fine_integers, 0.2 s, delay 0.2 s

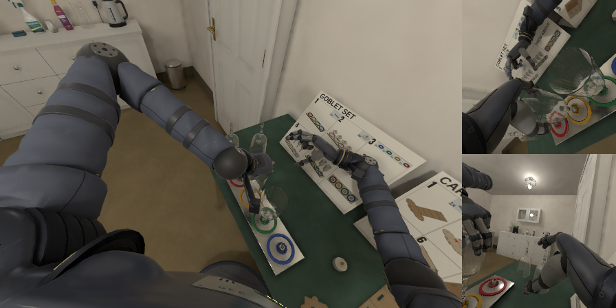R 580 -54 182, -12 83 -54, 48 53 70, 92, tips 15 -7 124, 24 100 126, 6 100 125, -10 40 66, -21 39 60. L 428 54 186, 24 21 -95, -68 73 -1, 64, tips 14 -9 124, 23 -88 125, 6 -89 125, -10 -43 56, -22 -42 51. Base. Head 20 51. Camera 121 26 670, 59 21 -78, 34 -94 0
58008,-5382,18154,-5382,-24359,-12664,9187,1502,-673,12440,2400,10017,12552,612,10011,12539,-1025,3995,6601,-2137,3895,5952,42778,5397,18552,-10460,26380,1508,6443,1401,-888,12399,2346,-8757,12547,594,-8905,12503,-977,-4317,5560,-2190,-4180,5086,0,0,0,3499,8968

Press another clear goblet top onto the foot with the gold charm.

57988,-5387,18155,-5382,-24357,-12664,9203,1465,-756,12458,2394,10013,12554,608,9994,12539,-1027,3990,6566,-2163,3907,5892,42791,5396,18337,-10465,26402,1525,5025,1404,-1288,12399,2346,-8558,12547,595,-8605,12503,-988,-4342,5543,-2159,-4179,5085,-2,0,3,3471,8968
